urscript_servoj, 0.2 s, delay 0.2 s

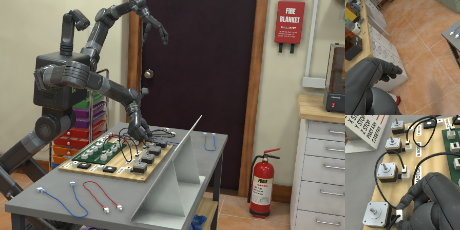R joints 114 43 -125 110 -127 88 12, 560 -306 907, 72 2 -70, -17 -96 -20, 4, tips 6 31 124, 17 56 124, 7 45 63, -10 43 56, -22 42 51. L joints 4 136 39 99 123 -76 35, 404 267 1262, 0 0 -100, -100 0 0, 96, tips 15 12 123, 21 -106 124, 4 -106 125, -13 -107 122, -28 -104 102. Torso joints 233. Base. Camera 1040 -2108 1498, -21 95 -25, 97 22 5
servoj([1.9927, 0.7587, -2.1774, 1.9201, -2.2215, 1.5313, 0.2027]) # right
rq_move(244) # right
set_thumb([0.006, 0.031, 0.124]) # right
set_index([0.017, 0.056, 0.124]) # right
set_middle([0.007, 0.045, 0.063]) # right
set_ring([-0.010, 0.043, 0.056]) # right
set_little([-0.022, 0.042, 0.051]) # right
servoj([0.0632, 2.3819, 0.6812, 1.7307, 2.1519, -1.3282, 0.6167]) # left
rq_move(0) # left
set_thumb([0.015, 0.012, 0.123]) # left
set_index([0.021, -0.106, 0.124]) # left
set_middle([0.004, -0.106, 0.125]) # left
set_ring([-0.013, -0.107, 0.122]) # left
set_little([-0.028, -0.104, 0.102]) # left
set_torso([0.233])
set_base([0.000, 0.000, 0.0000])

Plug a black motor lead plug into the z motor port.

servoj([1.9832, 0.7309, -2.1562, 1.8641, -2.1340, 1.5491, 0.1779]) # right
rq_move(255) # right
set_thumb([0.019, 0.066, 0.109]) # right
set_index([0.022, 0.028, 0.109]) # right
set_ring([-0.011, 0.043, 0.056]) # right
set_little([-0.022, 0.042, 0.050]) # right
servoj([0.0620, 2.3826, 0.6811, 1.7293, 2.1519, -1.3278, 0.6160]) # left
set_base([0.000, 0.000, 0.0002])
